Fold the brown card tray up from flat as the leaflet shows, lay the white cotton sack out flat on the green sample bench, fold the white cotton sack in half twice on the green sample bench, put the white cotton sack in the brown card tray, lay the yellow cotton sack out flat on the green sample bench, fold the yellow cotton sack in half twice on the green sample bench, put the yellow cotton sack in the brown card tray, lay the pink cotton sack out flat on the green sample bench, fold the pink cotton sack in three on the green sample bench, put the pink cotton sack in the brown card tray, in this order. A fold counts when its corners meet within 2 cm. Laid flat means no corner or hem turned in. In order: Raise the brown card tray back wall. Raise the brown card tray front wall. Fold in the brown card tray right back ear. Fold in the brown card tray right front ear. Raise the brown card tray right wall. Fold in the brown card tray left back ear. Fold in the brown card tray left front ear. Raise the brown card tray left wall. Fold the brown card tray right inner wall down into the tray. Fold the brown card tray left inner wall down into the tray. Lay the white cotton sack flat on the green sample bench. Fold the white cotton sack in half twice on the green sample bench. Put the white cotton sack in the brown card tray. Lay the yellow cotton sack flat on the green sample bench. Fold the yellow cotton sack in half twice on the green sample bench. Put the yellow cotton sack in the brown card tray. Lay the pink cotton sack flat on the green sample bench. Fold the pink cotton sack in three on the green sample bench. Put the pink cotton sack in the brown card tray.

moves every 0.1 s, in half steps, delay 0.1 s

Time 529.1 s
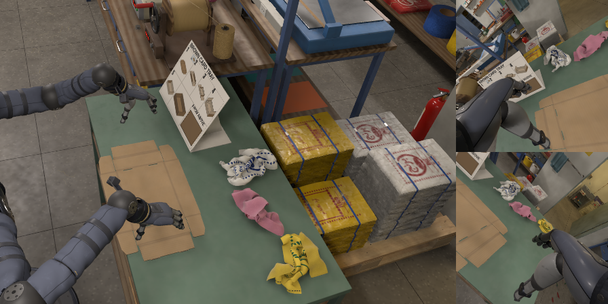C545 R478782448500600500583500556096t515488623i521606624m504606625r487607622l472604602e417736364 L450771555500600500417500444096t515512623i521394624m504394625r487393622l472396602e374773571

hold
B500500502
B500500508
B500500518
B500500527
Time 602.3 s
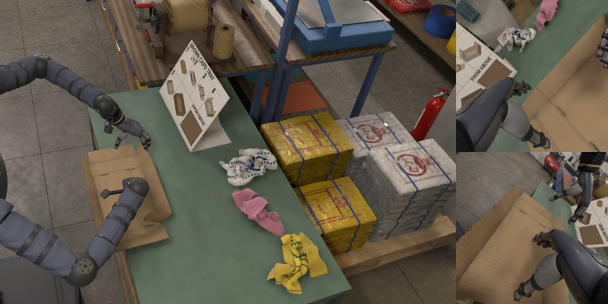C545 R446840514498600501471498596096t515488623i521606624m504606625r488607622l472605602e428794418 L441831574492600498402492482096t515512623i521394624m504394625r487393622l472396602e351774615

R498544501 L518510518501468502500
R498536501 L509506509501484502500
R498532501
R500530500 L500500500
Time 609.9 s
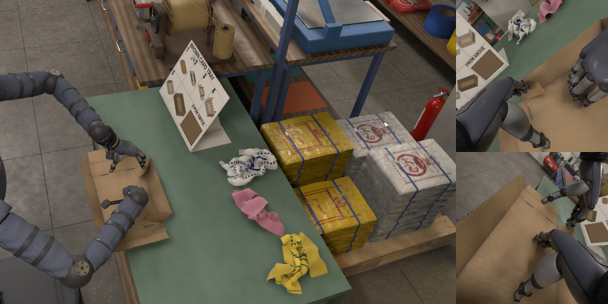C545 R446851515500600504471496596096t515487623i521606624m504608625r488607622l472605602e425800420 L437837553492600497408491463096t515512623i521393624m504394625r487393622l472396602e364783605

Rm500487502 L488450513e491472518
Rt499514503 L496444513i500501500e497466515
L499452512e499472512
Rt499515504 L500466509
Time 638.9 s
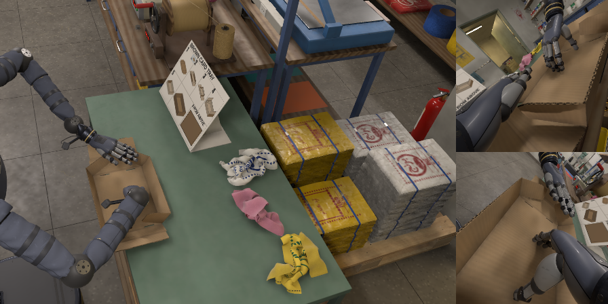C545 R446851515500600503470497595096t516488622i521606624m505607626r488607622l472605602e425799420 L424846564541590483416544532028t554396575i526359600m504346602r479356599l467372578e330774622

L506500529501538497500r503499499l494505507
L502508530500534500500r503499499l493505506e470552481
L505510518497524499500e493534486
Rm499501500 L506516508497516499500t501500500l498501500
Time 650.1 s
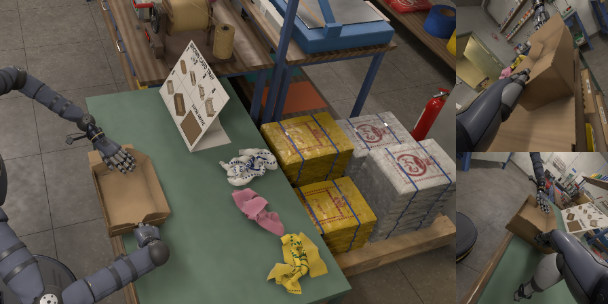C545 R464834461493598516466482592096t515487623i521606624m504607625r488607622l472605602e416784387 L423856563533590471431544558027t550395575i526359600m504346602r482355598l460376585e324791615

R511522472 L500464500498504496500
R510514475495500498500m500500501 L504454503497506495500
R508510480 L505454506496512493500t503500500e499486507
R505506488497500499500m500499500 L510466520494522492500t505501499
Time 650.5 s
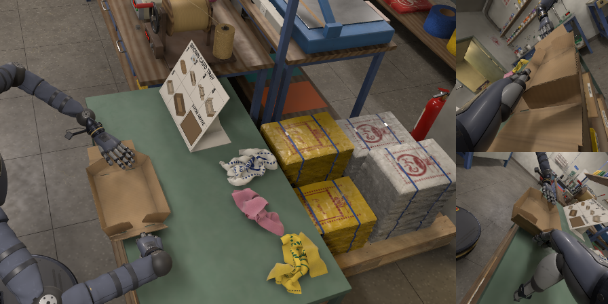C545 R466838456494599514466485593096t515487623i521606624m504607625r488607622l472605602e416784386 L424847563534589469434546560028t551395575i526359600m504346602r482355598l460376585e323788617

R504504494m500499500 L517480534490532494500
L520488539488538495500
L520492539489538492500
L515494533492530493500
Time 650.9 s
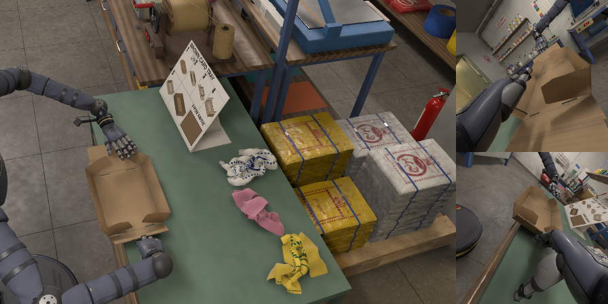C545 R467839454494599513466486593096t515487623i521606624m504606625r488607622l472605602e416784386 L427843570529584455453554570029t555396574i526359600m504346602r482355598l460376585e328791615

L508494521494522496500
L503496510
L501500502
hold
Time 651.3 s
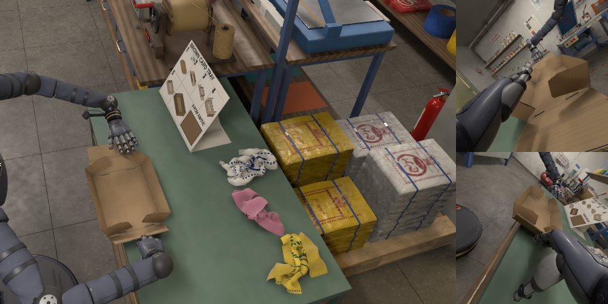C545 R467839454494599513466486593096t515487623i521606624m504606625r488607622l472605602e416784386 L429842574525581448464558573029t555396574i526359600m504346602r482355598l460376585e337793612

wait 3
R497500499 L497500499
R495498498 L496498497
R496498497
L498500501
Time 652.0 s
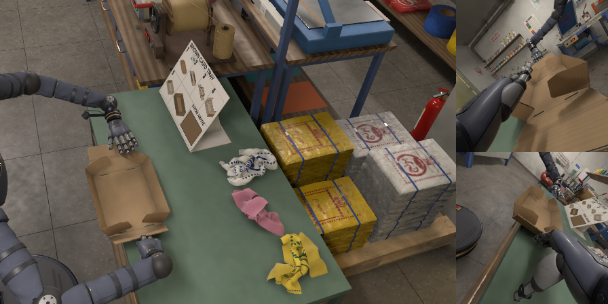C545 R467839454494599513466486593096t515487623i521606624m504606625r488607622l472605602e415784386 L428842573525582448464558573029t555396574i526359600m504346602r482355598l460376585e336793612

Li500501500
hold
hold
Li501495494
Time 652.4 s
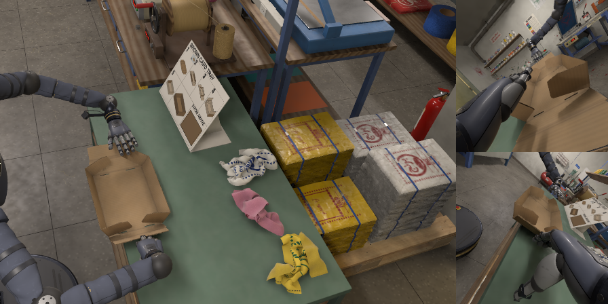C545 R466839454494599513466486593096t515487623i521606624m504606625r488607622l472605602e415784386 L428842574525582448464558573028t555396574i526361602m504346602r482355598l460376585e336793612

hold
hold
hold
hold
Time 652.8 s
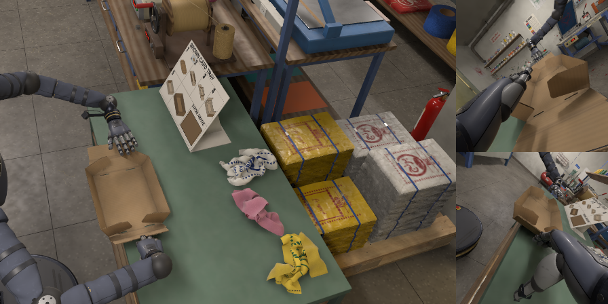C545 R466839454494599513466486593096t515487623i521606624m504606625r488607622l472605602e415784386 L428842574525582448464558573029t555396574i527359601m504346602r482355598l460376585e336793612

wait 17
L499500498
L499504494499500507500
L497508490497498515500
L499512485493496522500
L497514481492496524500e516498496
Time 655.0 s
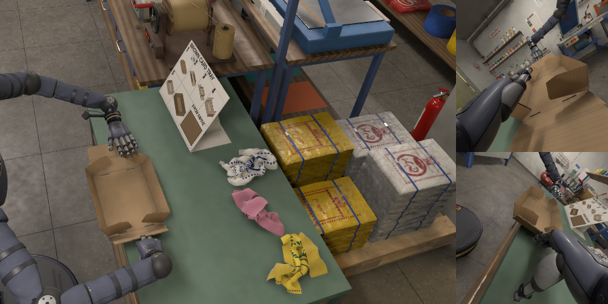C545 R466839454494599513466486593096t515487623i521606624m504606625r488607622l472605602e415784386 L427843572519582447459556572029t555396574i527359601m504346602r482355598l460376585e337793612

L496518484494498519500e513500495
L497520490497498511500e511504495
L495520491498500505500
L492514488
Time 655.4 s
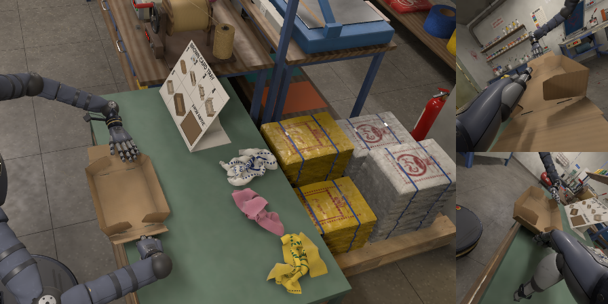C545 R466839454494599513466486593096t515487623i521606624m504606625r488607622l472605602e415784386 L427847569510582444451553569029t555396574i527359601m504346602r482355598l460376585e340793611

L487512484501500502500
L486508482503500501500l500501500
L486508482503500501500
L486508480
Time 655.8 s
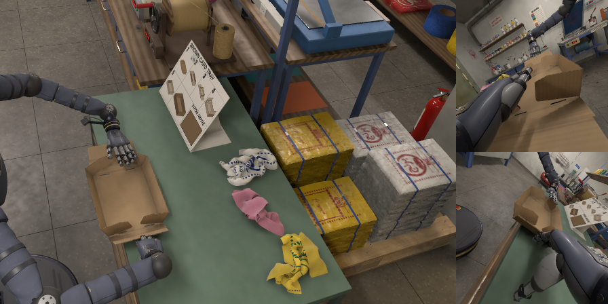C545 R466839454494599513466486593096t515487623i521606624m504606625r488607622l472605602e415784386 L424849565510583445451552569029t555396574i527359600m504346602r482355598l460377585e338794611

L486510480503500501500
L488512481504502503500l499499498
L495514485504502500500
L502516486505500497500t499499500l499499497
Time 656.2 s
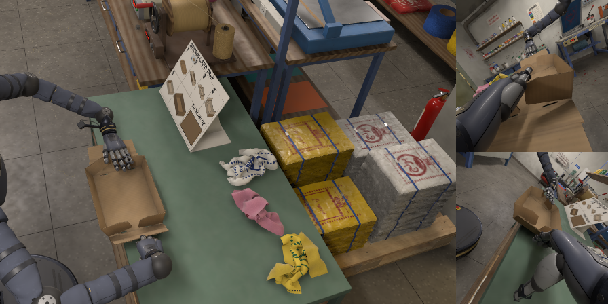C545 R466839454494599513466486593096t515487623i521606624m504606625r488607622l472605602e415784386 L421851562509584446451551571029t555396574i527359600m504346602r482355598l461378587e336794611

L503518487504500495500l499499497
L502516490504500498500t500500501l499499496
L502512495502500499500l498498496
Ll498498495
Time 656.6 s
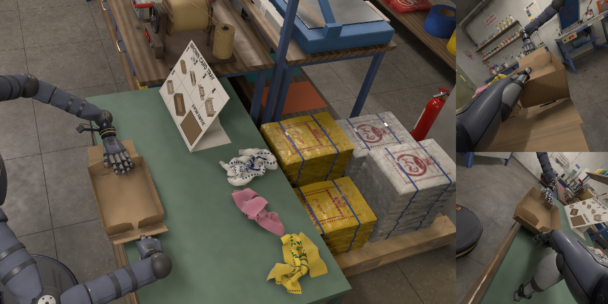C545 R466839454494599513466486593096t515487623i521606624m504606625r488607622l472605602e415784386 L422853560512585449452550572027t554395574i527359600m504346602r482355598l461377586e336795611

Lt499500501l499500497
Lt501501500l500502500
Lt502501500l500501500
Lt499500500l500499501
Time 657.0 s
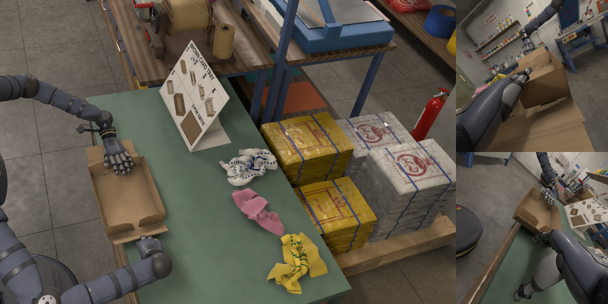C545 R466839454494599513466486593096t515487623i521606624m504606625r488607622l472605602e415784386 L422854559512585449452550572028t555396574i527359600m504346602r482355598l459377582e336796610

Lt499500501
Lt503501500i500501500
R497498504 L498504501t505502500l501501502
R495494512503500501500 L498506501l501501502
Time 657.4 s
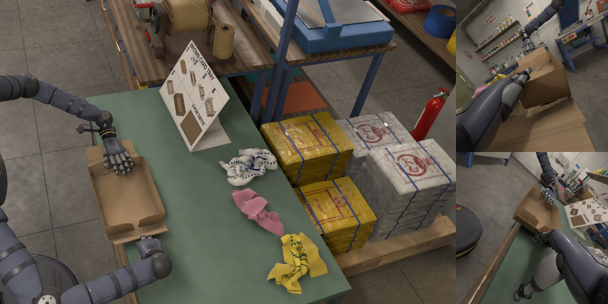C545 R466839454494599513466486593096t515487623i521606624m504606625r488607622l472605602e415784386 L422853559512585449452550572027t554396574i526361602m504346602r482355598l459375582e336796610

R491488522 L498510501i500495494l500501502
R487480531503500501500 L499512498t503502501l500502503
R485474537503500501500 L497516499l500503504
R485470537503500501500 L497520499l499501502
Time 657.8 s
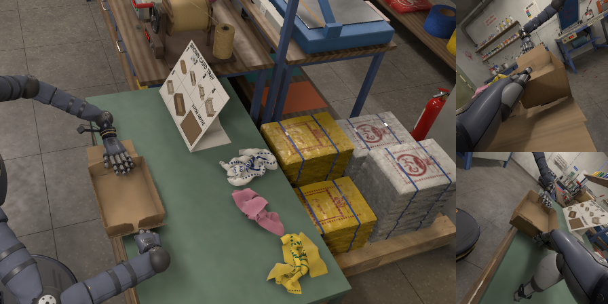C545 R464835459493599515466484593096t515487623i521606624m504606625r488607622l472605602e415784386 L423854559512585449453550572028t555396574i526360601m504346602r482355598l461376583e336796610

R486470539 L496522497t502501501l499502502
R486472539m499501499 L500518500t502501501
R487478536 L501516502
R490484530 L500516500t501501500l498502503
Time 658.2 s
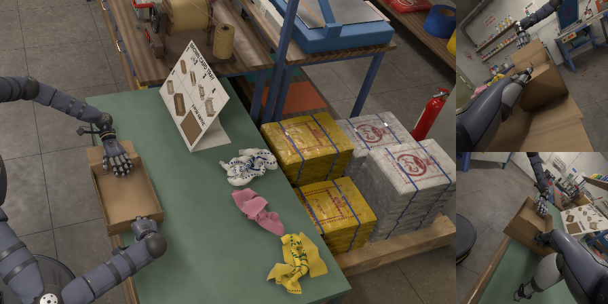C545 R461829467493598516466483592096t515487623i521606624m504605625r488607622l472605602e417784387 L422856559512585449453550573029t557397575i526360601m504346602r482355598l461377584e336797609

R495490521m500502500 L500516500l498501502
Lt500501501l498502503
L498518501t501501501l498504504
R501500502m500502500 Lt503501500
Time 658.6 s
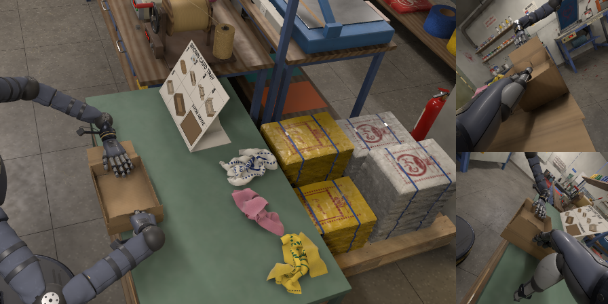C545 R459827470493598516466483592096t515487623i521606624m504606625r488607622l472605602e417784388 L423856559514585449454551573029t556397574i526360601m504346602r482355598l461375583e336797609

Lt503501500
Lt501500501
Ll497502502
Rm501501500
R501500506 Lt500501501
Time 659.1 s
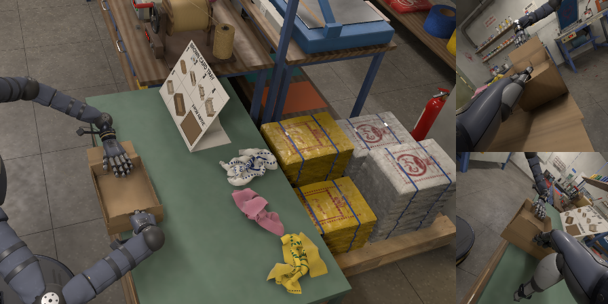C545 R459827470493598516466483592096t515487623i521606624m503607625r488607622l472605602e417784388 L422856559513585449454551573029t557396574i526360601m504346602r482355598l460377585e336797609

R497498517e505494502 Lt500501501
R490496530 L500520500t499500501
R486494539 L498520501
R483496547
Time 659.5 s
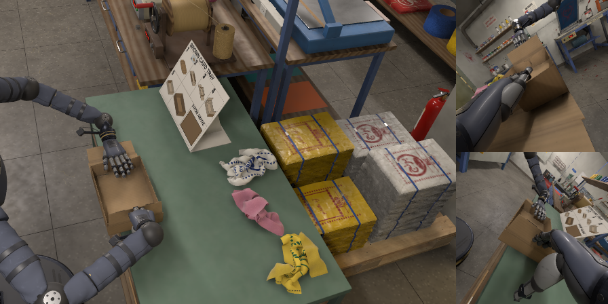C545 R458826474493598516466483592096t515487623i521606624m504606626r488607622l472605602e418783389 L422856559513585449454551573028t556396574i526360601m504346602r482355598l460377585e336798609

R484504548m500501499 Lt499501502l499503503
R485514546 L500520500t500501502
R486522543 Lt499501502
R486532539i499504499 Ll500502503
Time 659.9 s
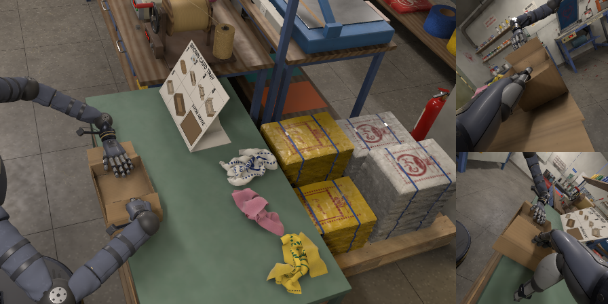C545 R454827484493598516466483592096t515487623i522603625m504604625r488607622l472605602e420786393 L422856559513585449454551573028t556396574i526360601m504346602r482355598l460378586e336798609

R490540532m500504500
R492540524m500505500
R495536516i500499500m500506500 L497522504l499503503
R498526510 Lt501501501l499502503
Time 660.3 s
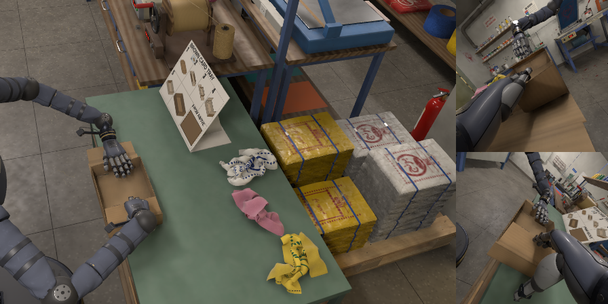C545 R451834489493598517466482592096t515488623i521607624m504606625r488607622l472605602e421790397 L423856559514585449454551573028t555396575i526360601m504346602r482355598l460377585e336798609

Ll499503503
R504508503m499501500
Lt502501501l498503503
Rm499500500 Ll498502503
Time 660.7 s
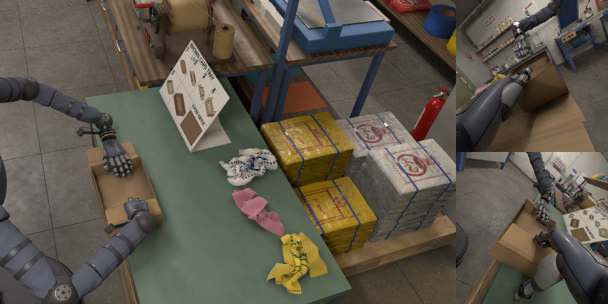C545 R451836490493598517466482592096t515488623i521606624m504609625r488607622l472605602e420791398 L423856559513585450454550573028t555396575i526359601m504346602r482355598l461378585e336798609

Rm499499500
Lt501501501
Rm500498500 L497522504l499503503
R505504502t500510502i500490502m500490501r500492500l500495503 Ll499504504
R507502505m500486501r500488500l501491505 Ll499503503
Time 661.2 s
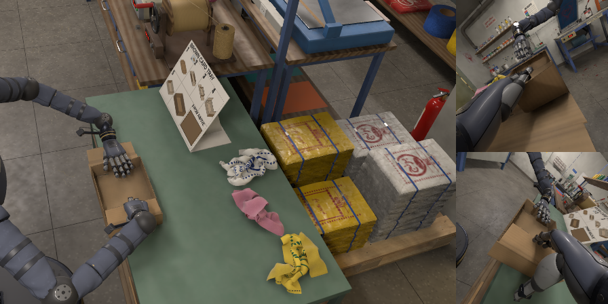C545 R451836490493598517466482592096t515487623i521606624m504609624r488607622l472605602e420791398 L423856559514585450454551573029t557397575i526359601m504346602r482355598l460376584e336798609

R508504507t500509501i500492501m500486501r500489500 Ll499504504
R508512507t500505500i500495500m500494501r500495500l500497502
R507520505m500494501r500498500l500498501 Lt500501501
R505526504t500502500m500498500 Ll499503503
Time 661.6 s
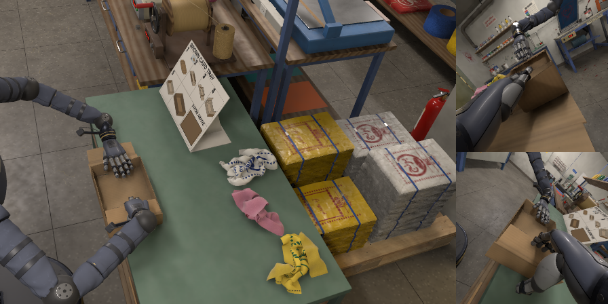C545 R451837492493598517466482592084t516499625i521595625m504599625r488595622l472596606e421792399 L422856559513585450454550573028t556396574i526359601m504346602r482355598l460378586e336798609

R505528504t500515501i500492501m499494500 Lt500501501
R504530503t501528499i500485501m499491500 Ll498502502
R504530503t500497499i500501500m500497500 Lt500501501
R503532501t499487499
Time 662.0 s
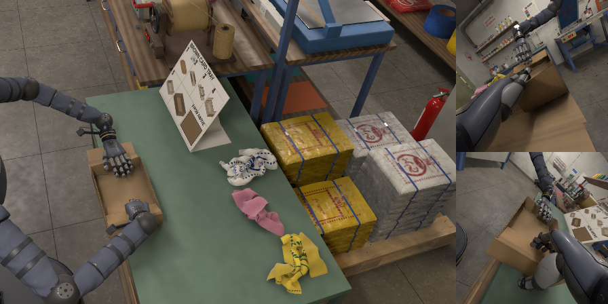C545 R451841492493598517466482592063t516513625i521590626m504593625r488594622l472595607e420794400 L423856559513585450454550573028t554396574i526359601m504346602r482355598l460379586e337798609

R503528501i500507499 Lt500501502
R504524498i500503500 Lt502501502
R504518498i500501500 Ll499501502
Rm499499501 Lt503502501
